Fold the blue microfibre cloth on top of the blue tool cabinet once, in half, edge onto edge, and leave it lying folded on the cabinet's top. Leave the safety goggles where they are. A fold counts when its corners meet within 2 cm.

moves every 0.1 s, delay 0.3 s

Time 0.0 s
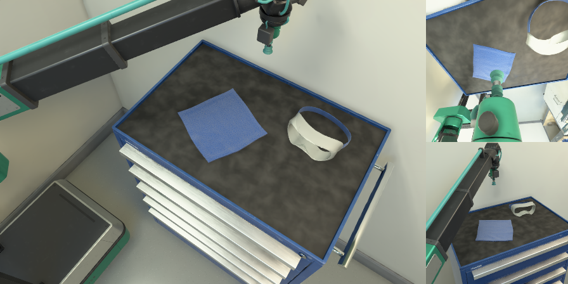C558 R535648408500600500583500444040e511607403

hold
R489503494
R473507485
R461510479
R459512478
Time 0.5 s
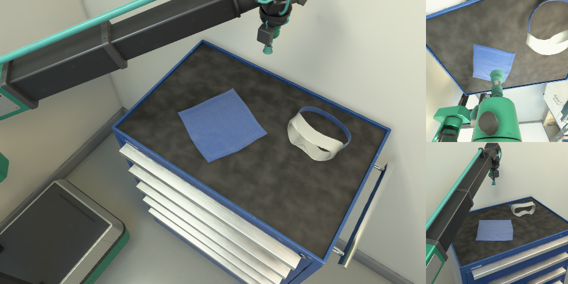C558 R534648408500600500583500444040e511607403

R462514479
R462515479
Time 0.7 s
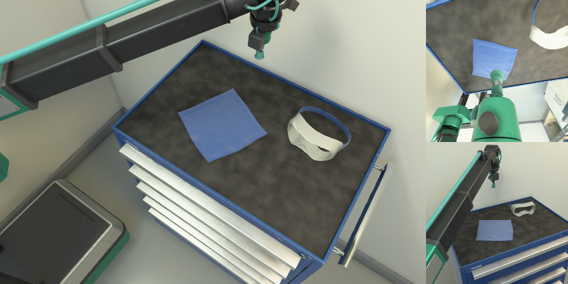C558 R529649405500600500583500444040e506608400

R461516479
R462518479
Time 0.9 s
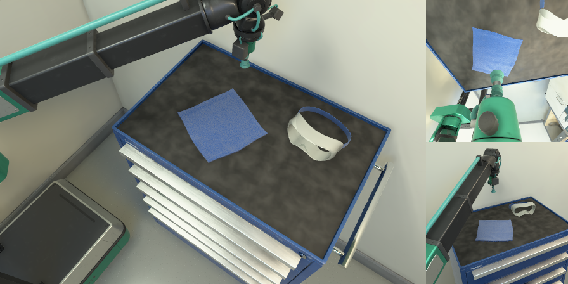C558 R518653399500600500583500444040e497611395

R464520479
R464523480
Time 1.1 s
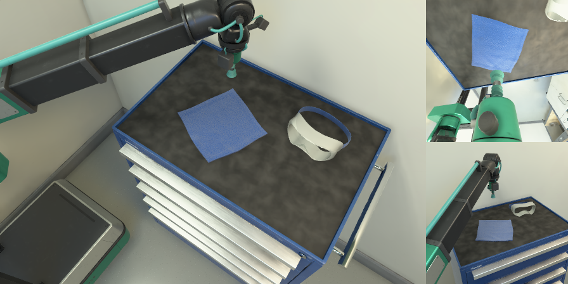C558 R510656394500600500583500444040e488614391

R466525482
R468528482
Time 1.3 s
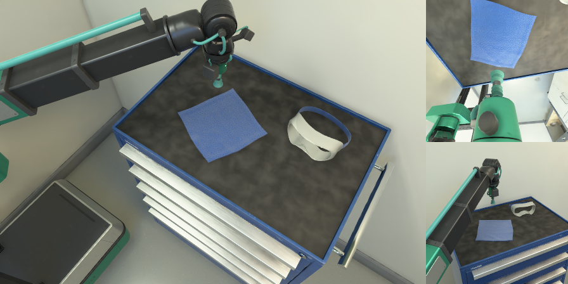C558 R502660389500600500583500444040e480618387

R472532484
R476536487
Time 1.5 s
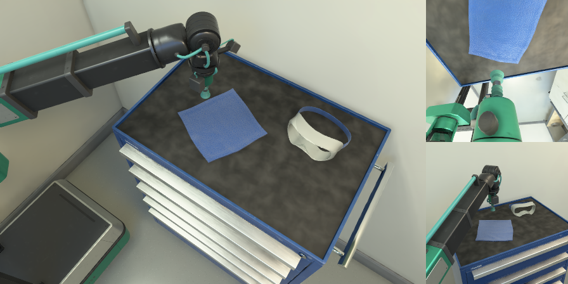C558 R494666385500600500583500444040e472623382

R481540490
R487544493
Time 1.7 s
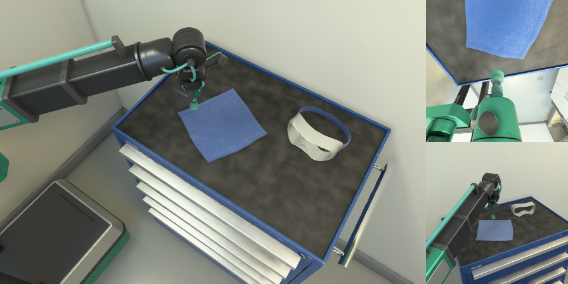C558 R487672381500600500583500444040e464629379

R494536496
R498523499
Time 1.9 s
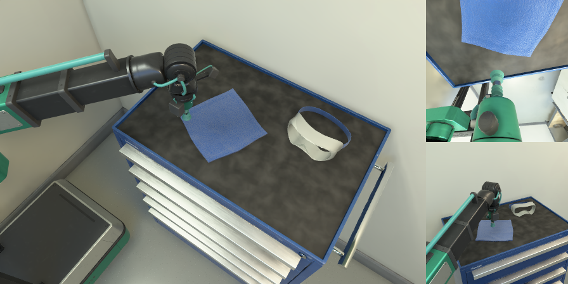C558 R482681378500600500583500444040e459636376

R500511500
hold
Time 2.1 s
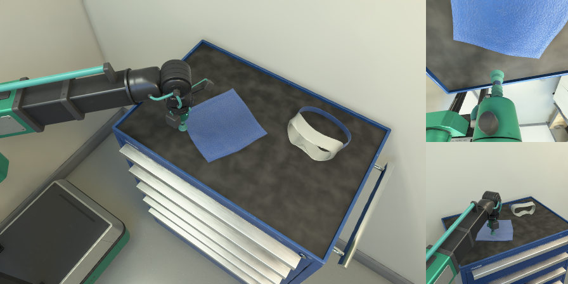C558 R480690377500600500583500444040e456644375

hold
hold
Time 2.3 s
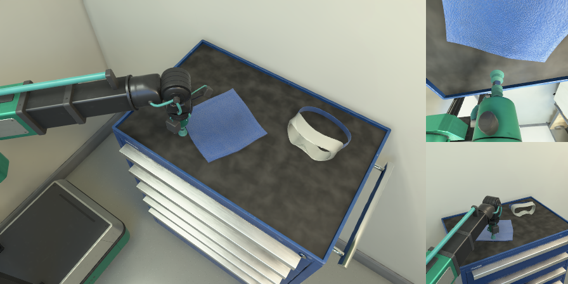C558 R480694377500600500583500444040e455649374

hold
hold
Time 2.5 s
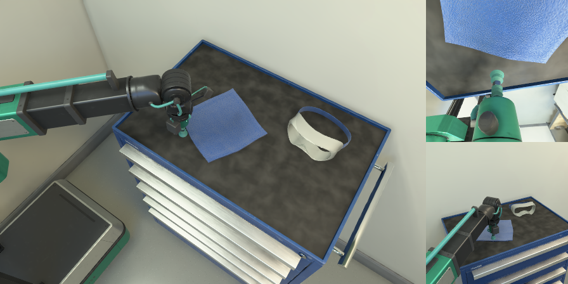C558 R480695377500600500583500444040e455650374

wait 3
R499509499
R498518498
R499520499
R501516500
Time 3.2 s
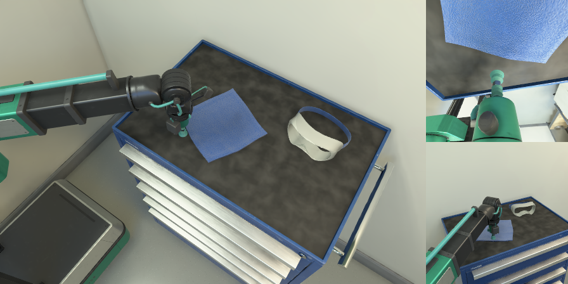C558 R480695377500600500583500444040e455650374

R502512501
R503508502
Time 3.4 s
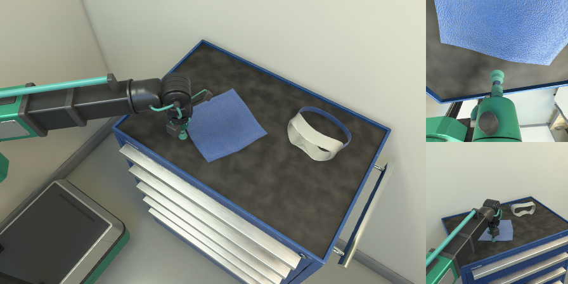C558 R479699376500600500583500444040e454653374

R509504506
R516501509
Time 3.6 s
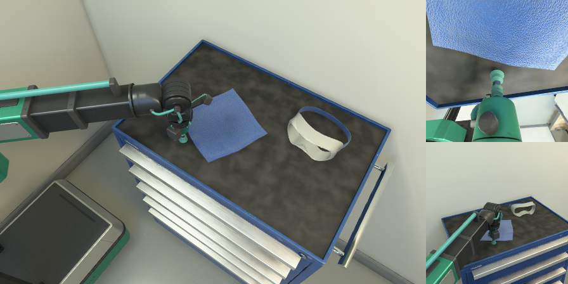C558 R479702376500600500583500444040e455656374

R519500510
R519500510
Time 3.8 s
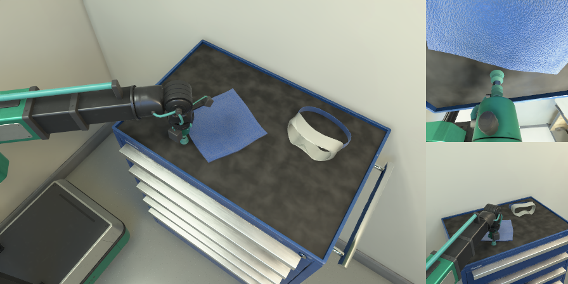C558 R480704376500600500583500444040e455658374

R517500510
R516499509
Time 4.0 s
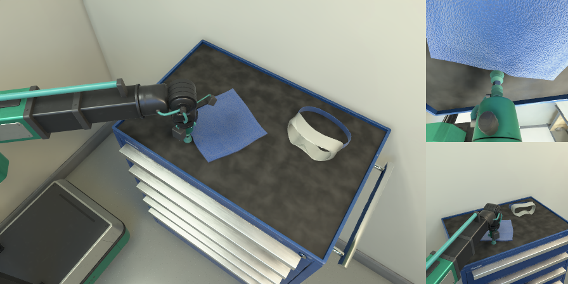C558 R483705379500600500583500444040e458658376

R513493507
R511486505
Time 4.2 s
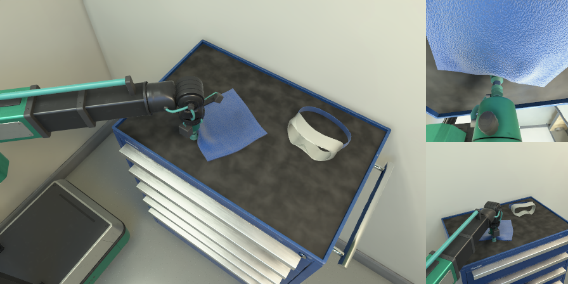C558 R488705381500600500583500444040e463658378

R510483505
R511481505
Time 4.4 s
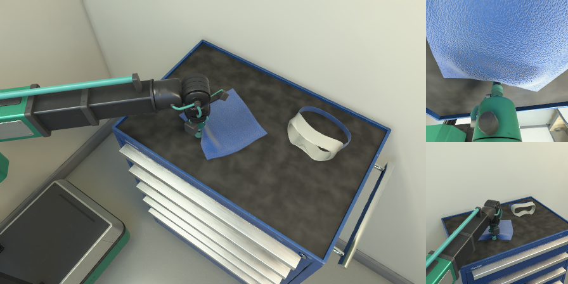C558 R491704383500600500583500444040e466658380

R513482506
R515484508
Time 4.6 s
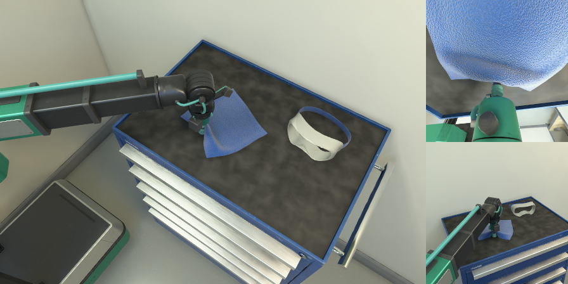C558 R494702384500600500583500444040e469655381

R518487510
R521490510
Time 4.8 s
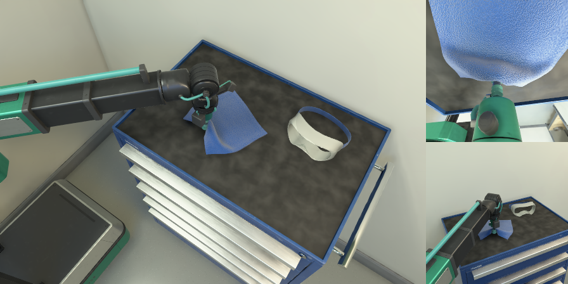C558 R496697385500600500583500444040e471652382

R522496511
R522501511
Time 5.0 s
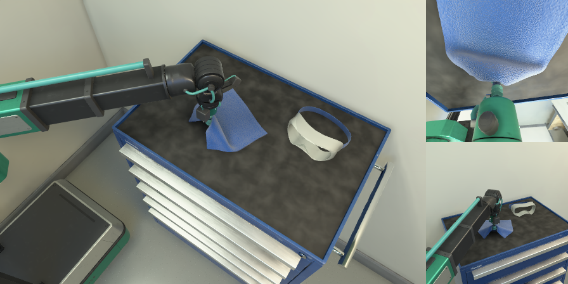C558 R499694387500600500583500444040e475649383

R520506511
R516509509
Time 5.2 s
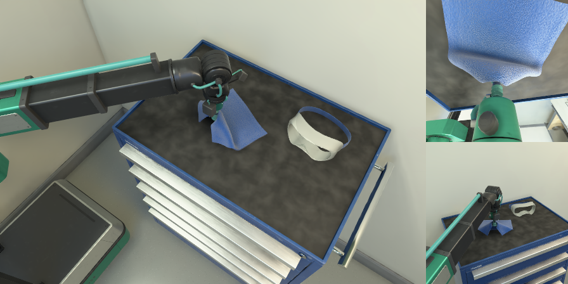C558 R504692389500600500583500444040e479647385

R505509502
R495507496
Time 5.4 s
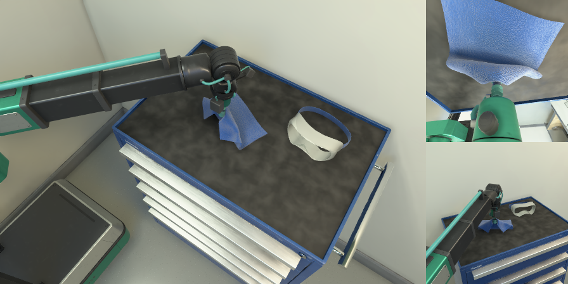C558 R509692392500600500583500444040e484647388

R490507494
R492509496
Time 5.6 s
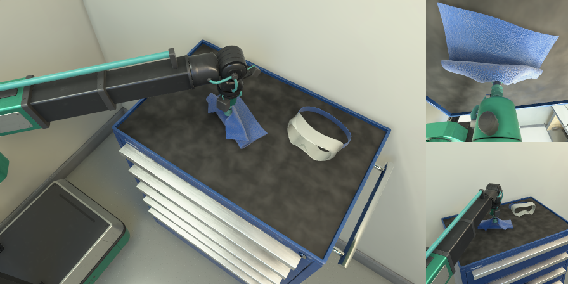C558 R512693393500600500583500444040e488648390

R496507498
hold
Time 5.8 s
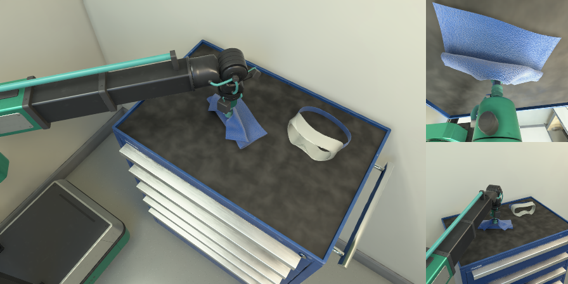C558 R511695393500600500583500444040e487650389

hold
hold
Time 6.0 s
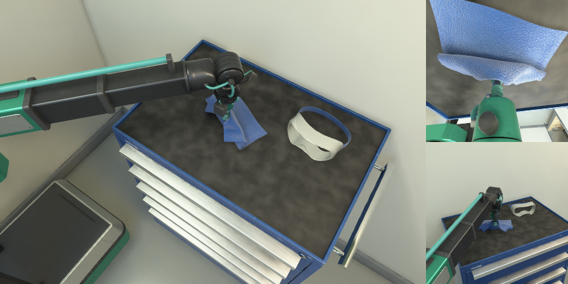C558 R510697392500600500583500444040e485651388

hold
hold
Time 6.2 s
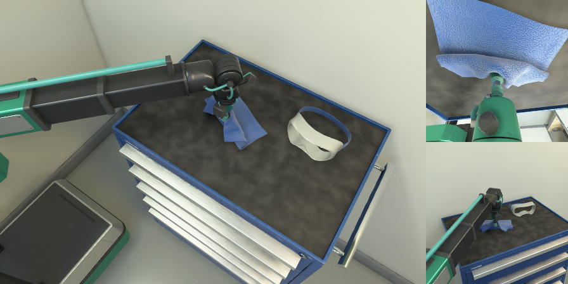C558 R509698392500600500583500444040e485652388

hold
R501505501
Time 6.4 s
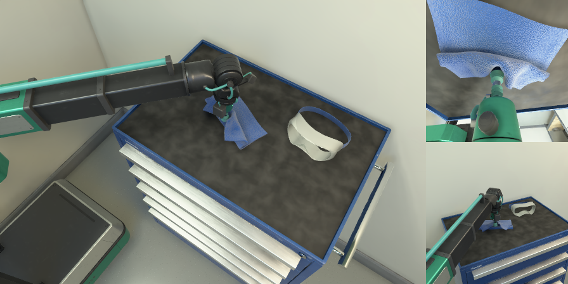C558 R509698392500600500583500444040e485652388

R503509502
R509507507
R515503512
R518500515
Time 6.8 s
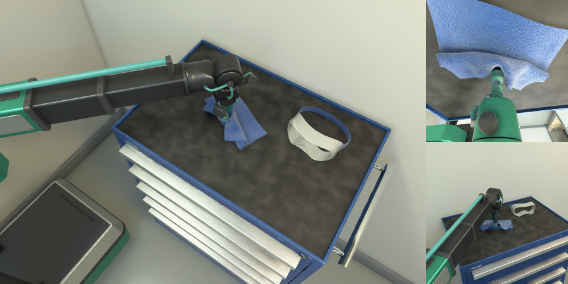C558 R509699392500600500583500444040e485653388

R519497515
R520496516
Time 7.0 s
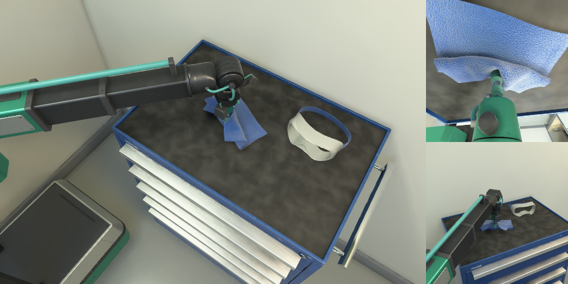C558 R510700393500600500583500444040e486654389

R520497516
R520499514
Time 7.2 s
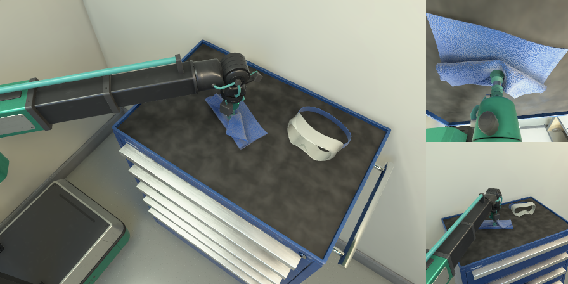C558 R515701397500600500583500444040e490654392

R519497511
R515486508
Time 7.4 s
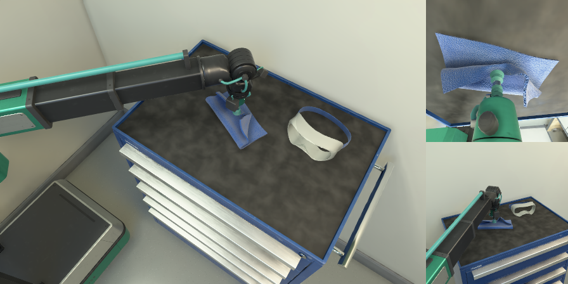C558 R519700400500600500583500444040e495654395

R509475505
R504481503
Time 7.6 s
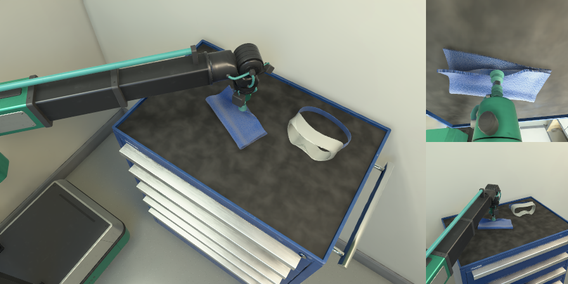C558 R524699403500600500583500444040e499653398

hold
hold
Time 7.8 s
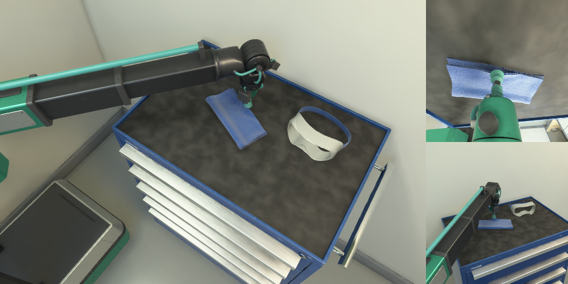C558 R527697405500600500583500444040e503651400

hold
R497481499
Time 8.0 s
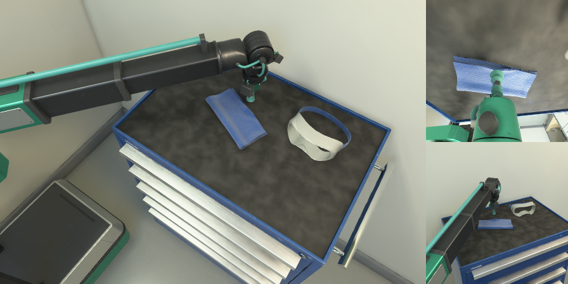C558 R528692406500600500583500444040e504647401

R493464498
R485460496
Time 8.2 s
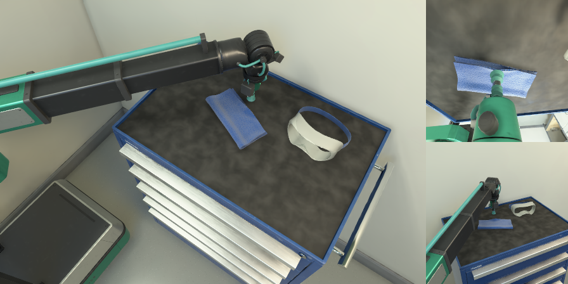C558 R528692406500600500583500444040e504647401

R478463495
R471469493
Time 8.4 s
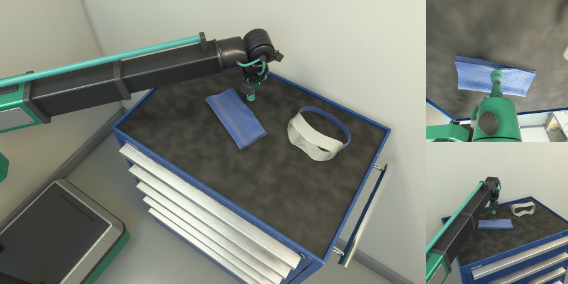C558 R528689406500600500583500444040e504644401

R469475493
R480486495
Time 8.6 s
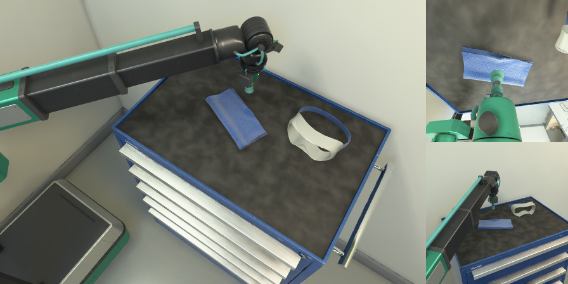C558 R525680405500600500583500444040e501636400

R494496498
hold
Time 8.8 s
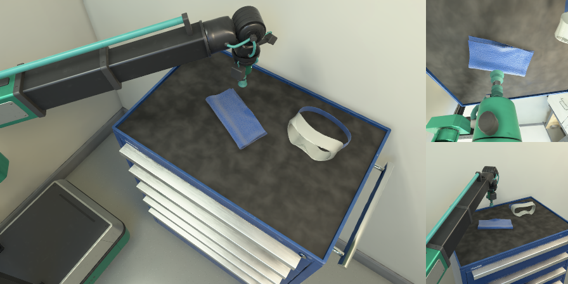C558 R519673404500600500583500444040e495630398

hold
hold
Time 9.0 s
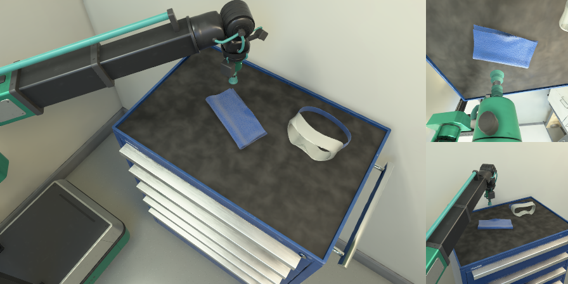C558 R514669402500600500583500444040e490627397

hold
hold
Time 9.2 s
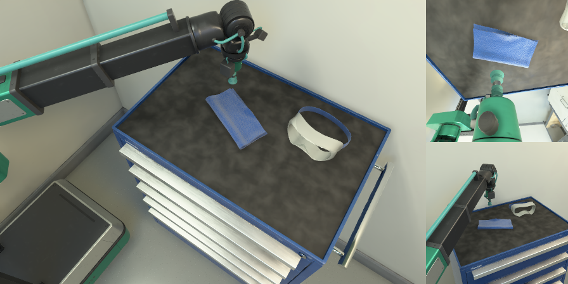C558 R514669402500600500583500444040e490627397

hold
hold
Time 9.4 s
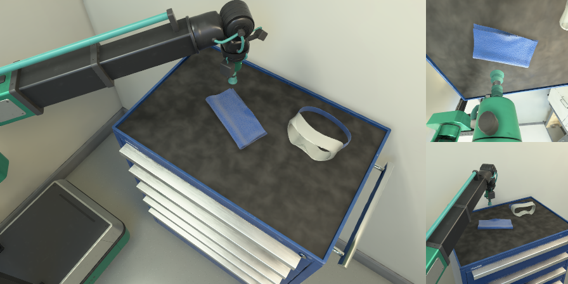C558 R514669402500600500583500444040e490627397

hold
hold
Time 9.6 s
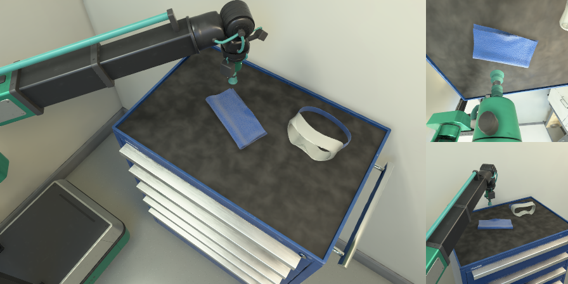C558 R514669402500600500583500444040e490627397

hold
hold
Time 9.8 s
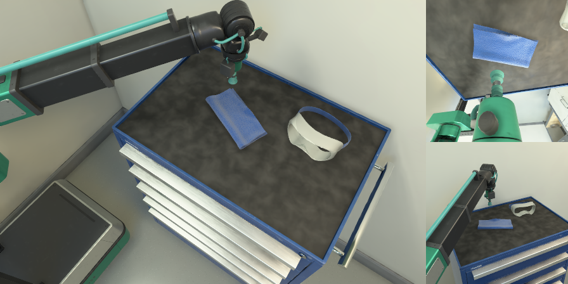C558 R514669402500600500583500444040e490627397

hold
